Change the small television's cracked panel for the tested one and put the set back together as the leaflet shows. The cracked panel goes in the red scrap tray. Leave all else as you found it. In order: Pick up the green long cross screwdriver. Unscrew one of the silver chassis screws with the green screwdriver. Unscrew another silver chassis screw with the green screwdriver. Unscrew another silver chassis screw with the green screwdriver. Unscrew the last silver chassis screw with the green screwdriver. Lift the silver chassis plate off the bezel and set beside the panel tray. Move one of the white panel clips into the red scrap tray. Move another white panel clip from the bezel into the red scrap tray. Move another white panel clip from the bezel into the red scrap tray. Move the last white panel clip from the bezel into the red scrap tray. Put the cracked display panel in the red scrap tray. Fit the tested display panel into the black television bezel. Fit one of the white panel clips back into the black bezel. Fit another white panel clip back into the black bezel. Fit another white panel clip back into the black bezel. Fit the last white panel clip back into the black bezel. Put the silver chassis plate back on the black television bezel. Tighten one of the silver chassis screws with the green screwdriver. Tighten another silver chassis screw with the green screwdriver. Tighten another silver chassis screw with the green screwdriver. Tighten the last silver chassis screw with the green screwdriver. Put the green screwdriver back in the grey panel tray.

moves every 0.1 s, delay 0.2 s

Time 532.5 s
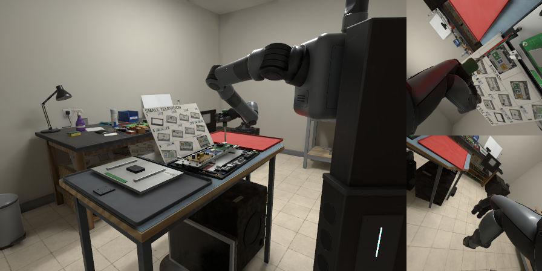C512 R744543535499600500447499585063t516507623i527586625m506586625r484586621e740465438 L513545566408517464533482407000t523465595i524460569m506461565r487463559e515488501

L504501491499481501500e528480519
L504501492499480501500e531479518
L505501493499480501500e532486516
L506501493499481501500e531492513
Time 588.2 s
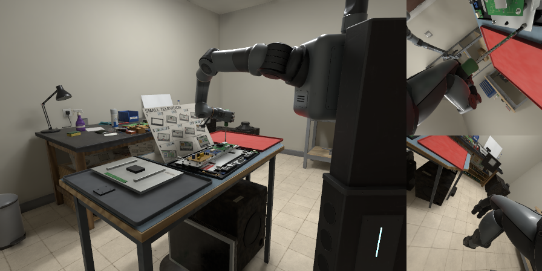C512 R744543536499600500447499585063t516507623i527586625m506586625r484586621e740465438 L541544585551514585417485553000t523465595i524460569m506462565r487463559e508471495

hold
L497502501500494500500
L495504503500488500500
L492503503500484500500
L491503503500482500500
L490503503500481500500
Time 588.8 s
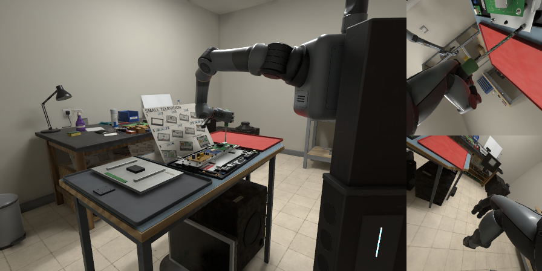C512 R744543536499600500447499585063t516507623i527586625m506586625r484586621e740465438 L540544586544514589412485545000t523465595i524460569m506462565r487463559e506470493

L490503503500480500500
L490503503500480500500
L490503502500481500500
L490503501501481500500
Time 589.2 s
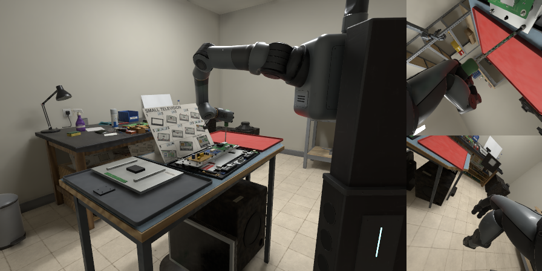C512 R744543535499600500447499585063t516507623i527586625m506586625r484586621e740465438 L535544588517514598403485519000t523465595i524460569m506462565r487463559e501468487

L490502500501480500500
L490502499501480500500
L490502499501481500500
L489502498500481500500
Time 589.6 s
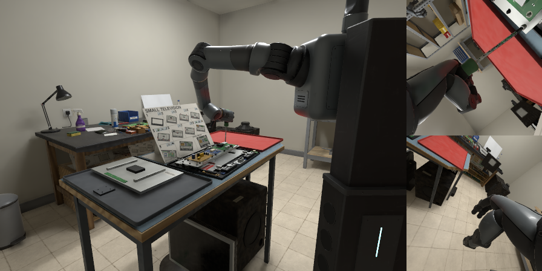C512 R744543535499600500447499585063t516507623i527586625m506586625r484586621e740465438 L530544589488515598402485490000t523465595i524460569m506462565r487463559e497469480

L490501497501481500500e497508495
L490500497501480501500
L491500497501480501500
L491500496501480501500
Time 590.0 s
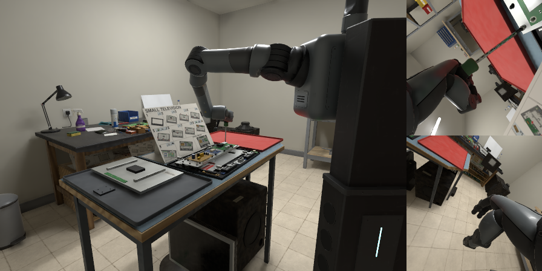C512 R744543535499600500447499585063t516507623i527586625m506586625r484586621e740466437 L524544588461515591408486463000t523465595i524460569m506462565r487463559e494473476

L491500495500480500500
L492500494500480500500
L492499493500480501500
L493499492500480501500
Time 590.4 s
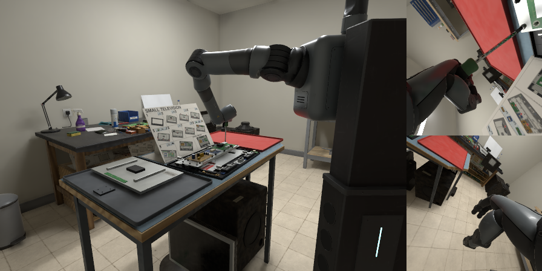C512 R744543536499600500447499585063t516507623i527586625m506586625r484586621e740466437 L520544586436515576423485438000t523465595i524460569m506462565r487463559e495475478

L494499492500480501500e509504514
L495500492500482500500m500495500r500499500
L495500494500485500500m500494501
L497500496500491501500m500494502
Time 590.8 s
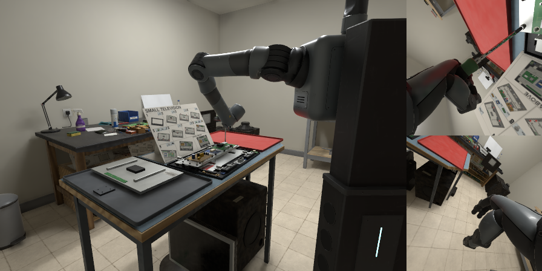C512 R744543536499600500447499585063t516507623i527586625m506586625r484586621e740466437 L516544582417514554444485418000t523465595i524460569m506462565r487463559e498477483

Lm500495500
Lm500497497
Lm500499494r500499498
hold
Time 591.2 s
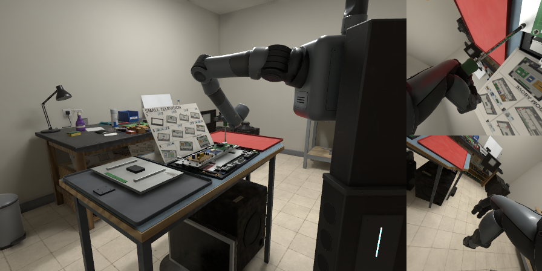C512 R744543536499600500447499585063t516507623i527586625m506586625r484586621e740466437 L514544579410514542457485411000t523465595i524459569m506458569r487462560e499479485

hold
L498500498499495500500m500501495r500500499
L497500496499489500500m500501493r500499499
L497500494500484500500
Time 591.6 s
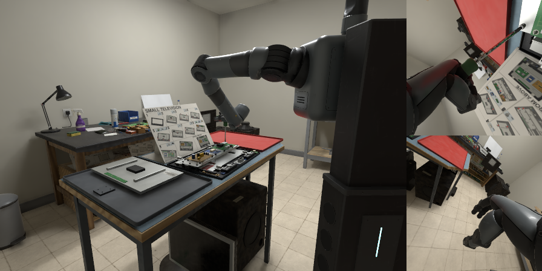C512 R744543536499600500447499585063t516507623i527586625m506586625r484586621e740466437 L515544579410514542457485411000t523465595i524460569m506459567r487463560e500479485

L497500491500481500500m500500492
L497500490500481501500r500497498
L498500491500481501500m500499492
L498500491500480500500e515508515
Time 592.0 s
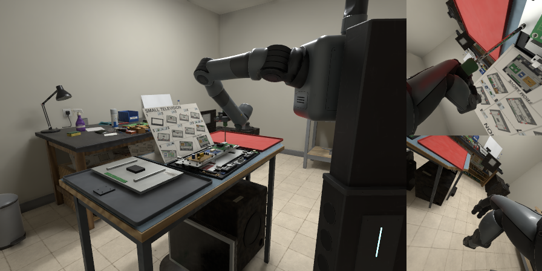C512 R744543536499600500447499585063t516507623i527586625m506586625r484586621e740466437 L513544576403515521477485404000t523465595i524460569m506461566r487463559e503482490

L498500491500480500500e515507514
L500500491499481500500
L501500491499481500500
L501500490500481501500m500497498r500499500
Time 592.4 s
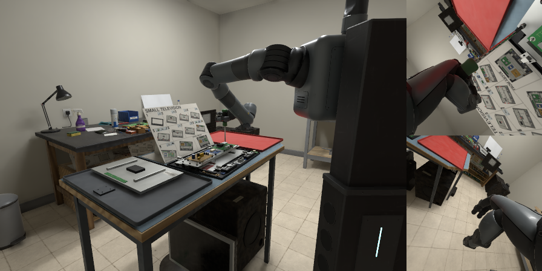C512 R744543536499600500447499585063t516507623i527586625m506586625r484586621e740466437 L512544571401515492506485401000t523465595i524460569m506461566r487463559e509486496

L502500490500481501500m500496498
L502500491499481500500r500498500
L503501492499481500500r500498499e523491518
L504500492499481500500m500498495r500497498e530472524
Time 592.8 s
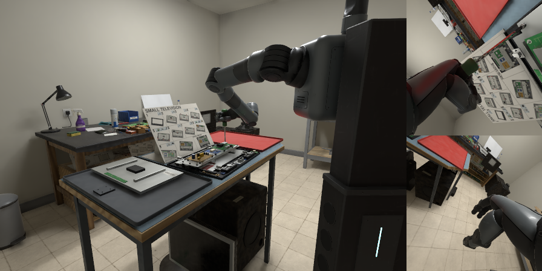C512 R744543536499600500447499585063t516507623i527586625m506586625r484586621e740466437 L513544565408515464534485407000t523465595i524460569m506460567r487463560e515491500

L505500492499481501500m500499493r500497497e533472522
L505500493500481500500e532481518
Re500501500 L505500493500481500500e530488514
L505500492500481500500e530493512
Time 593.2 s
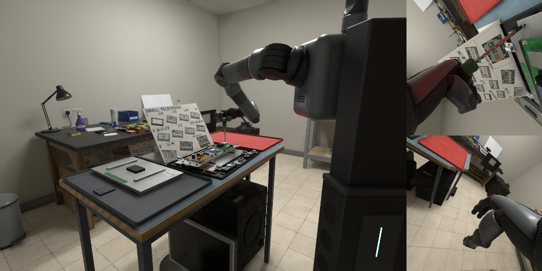C512 R744543536499600500447499585063t516507623i527586625m506586625r484586621e740465438 L515544561423514438560485421000t523465595i524460569m506460567r487463560e527484508

L506500492500481499500e530497511
L507500493499481499500m500498496r500500499e532501509
Re500501500 L508500494499481500500m500498495e533506507
L508501495500484500500r500499498e530509505
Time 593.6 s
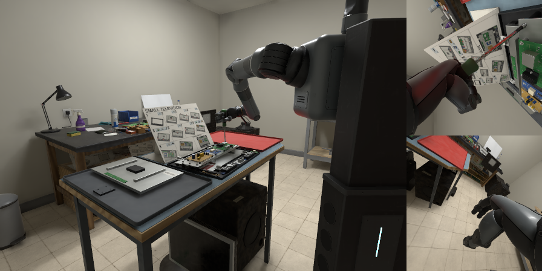C512 R744543536499600500447499585063t516507623i527586625m506586625r484586621e740465438 L519544557444514419580485442000t523465595i524460569m506460567r487463560e540480514

L506501496500487500500m500499494r500499497e525512502
L503501498499492500500m500499493r500498497e516509500
Re500501499 Lm500499492r500497497e506504500
hold
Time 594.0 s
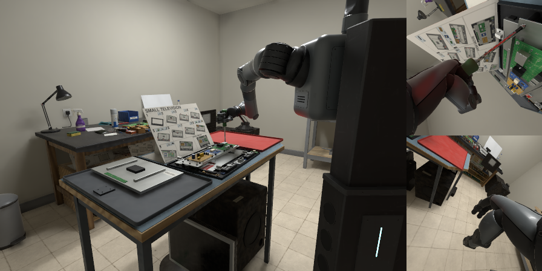C512 R744543536499600500447499585063t516507623i527586625m506586625r484586621e740465438 L523544554466515407592486464000t523465595i524460569m506461567r487463560e552484516

Lm500497497r500498500
hold
L500501499r500497500
L499498500499502500500
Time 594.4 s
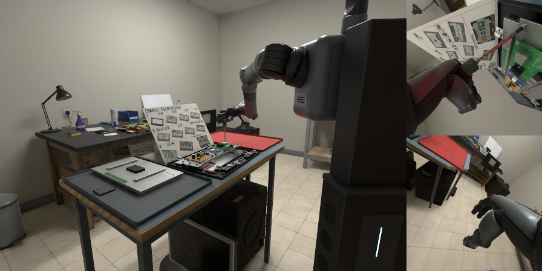C512 R744543536499600500447499585063t516507623i527586625m506586625r484586621e740465437 L523544554468515406593485466000t523465595i524460569m506461566r487463559e554484516

L498494501499504500500m500498495r500497498
L496491502500508500500m500499493
L495493503500513500500
L493495504500517500500
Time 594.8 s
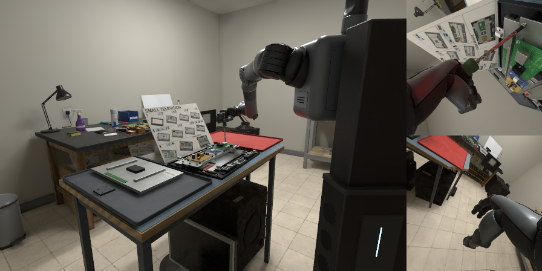C512 R744543536499600500447499585063t516507623i527586625m506586625r484586621e740465438 L523543555466514407592485464000t523465595i524460569m506460568r487462560e553482516

L492498505500519499500
L492499506500519499500e485480497
L494500506500519500500e480486496
Re501501499 L495500507500519500500e481487495
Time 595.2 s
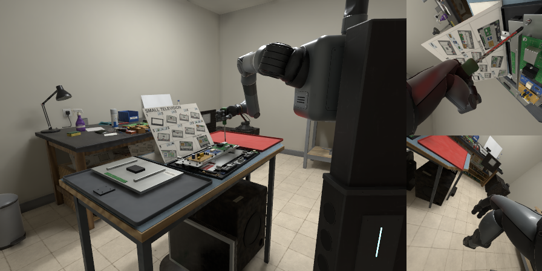C512 R744543536499600500447499585063t516507623i527586625m506586625r484586621e740465438 L519541557445514418581485443000t523465595i524460569m506461567r487462560e550471516

L496500506500519499500e480489494
L496499506501519500500e480490493
L496499507501519500500e479493493
L496500509500518500500e477497492
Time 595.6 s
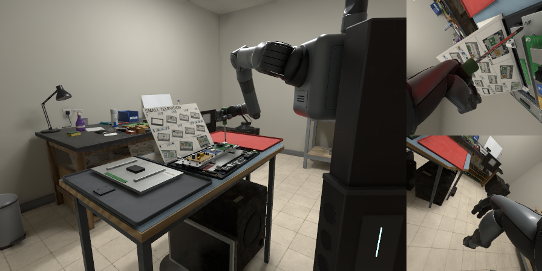C512 R744543536499600500447499585063t516507623i527586625m506586625r484586621e740466437 L516541561423514437561484422000t523465595i524460569m506461567r487462560e542466513

L496502509500518500500e474501490
L496502508500519500500e472503489
L497501508500519500500e472504487
Re500499500 L497500508500519500500e472505486
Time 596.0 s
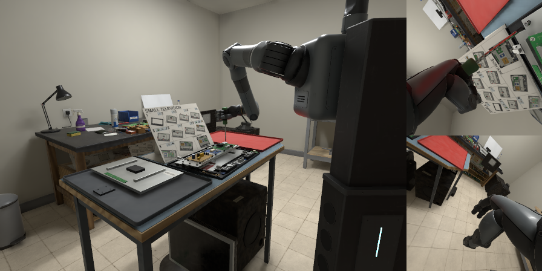C512 R744543536499600500447499585063t516507623i527586625m506586625r484586621e740466437 L514541565409514461537485408000t523465595i524460569m506461567r487462560e532464510

L499501508500519500500e473506485
L499500508500519500500e474506484
L499501508500519500500e474507482
L500500508500519500500e475507481
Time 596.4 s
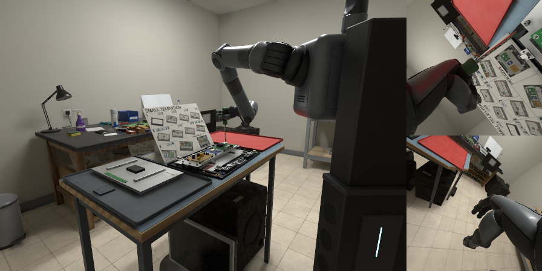C512 R744543536499600500447499585063t516507623i527586625m506586625r484586621e740465437 L513542570402514489509485402000t523465595i524460569m506461567r487462560e520466504

L502500508500519500500e476508480
Re500497501 L502499509500519500500e477508480
L502499509500519500500e481505481
Re499497501 L502500508500519500500e482504481
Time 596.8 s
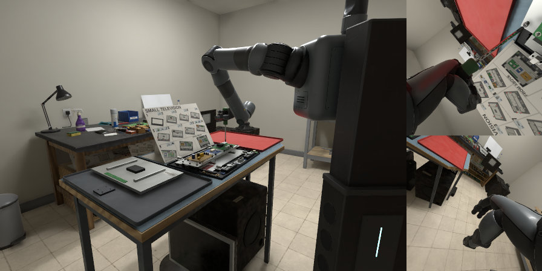C512 R744543536499600500447499585063t516507623i527586625m506586625r484586621e740466437 L513542575403514517480485403000t523465595i524460569m506461567r487462560e510469496

L503502507499519500500e484503481
L503500507500519500500e488497484
L503500507500519500500
L504500507500519500500
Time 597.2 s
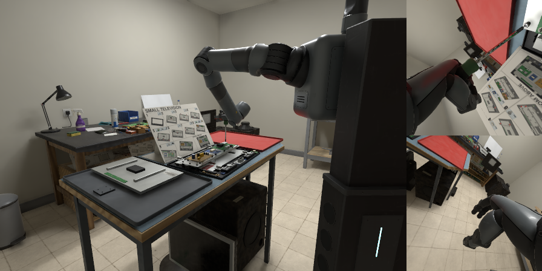C512 R744543536499600500447499585063t516507623i527586625m506586625r484586621e740465438 L516541580411514544454485413000t523465595i524460569m506461567r487462560e502471488

L504500507500519500500
L505500507500519500500
L506500506500519500500
L506500505499519500500
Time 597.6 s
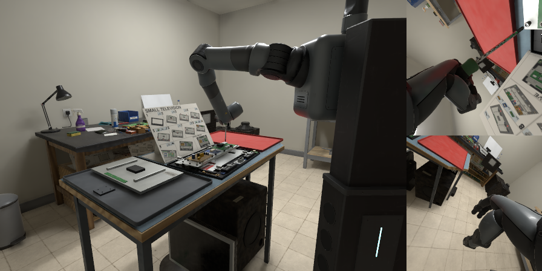C512 R744543536499600500447499585063t516507623i527586625m506586625r484586621e740465437 L519541584428514568431485429000t523465595i524460569m506461567r487462560e498469482

L507500504499520499500
L506500503499519499500e499495496
L506501503500519500500e501494501
Re500498501 L507500503500519500500e503494503
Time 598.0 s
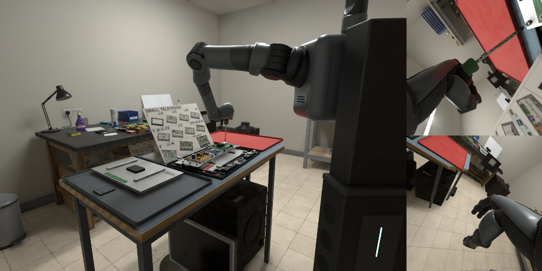C512 R744543536499600500447499585063t516507623i527586625m506586625r484586621e740465437 L523541587450514586414485452000t523465595i524460569m506461566r487462560e496468478

L507501502499519500500
L507500502499519500500
L508499502499519500500
L509500501499519500500e507498511
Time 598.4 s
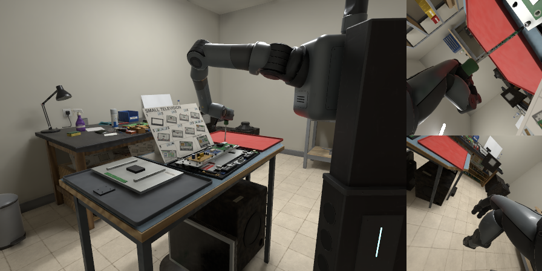C512 R744543536499600500447499585063t516507623i527586625m506586625r484586621e740465437 L528541588477513596404485479000t523465595i524460569m506461566r487462560e497466479

L509500500499518500500
L509501499499518500500
L509500499499519500500
L508499498500519500500
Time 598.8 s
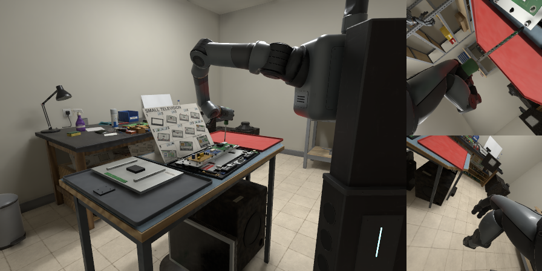C512 R744543536499600500447499585063t516507623i527586625m506586625r484586621e740465438 L532541588504514599401485507000t523465595i524460569m506461566r487462560e500464484

L508500496500519500500
L508502495500519500500
L508501495500519500500
L506501496500514500500
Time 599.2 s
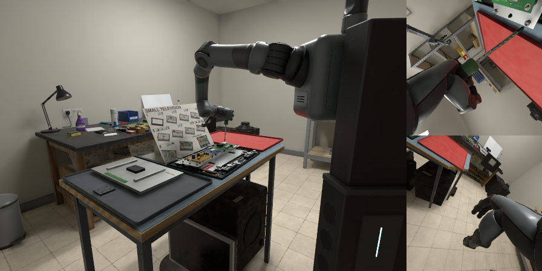C512 R744543536499600500447499585063t516507623i527586625m506586625r484586621e740465438 L537542587533514593407485535000t523465595i524460569m506461566r487462560e504466490

L503501498500506500500
hold
hold
hold
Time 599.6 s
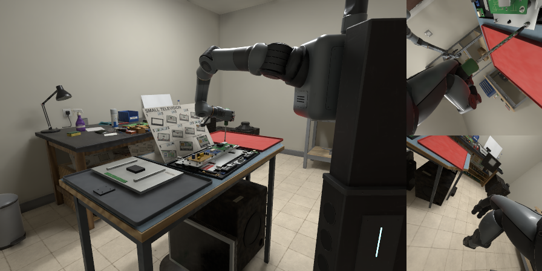C512 R744543536499600500447499585063t516507623i527586625m506586625r484586621e740465438 L541542585551514585416485553000t523465595i524460569m506461566r487462560e508469495

hold
L500500501499500499500
L499501502
L499502501
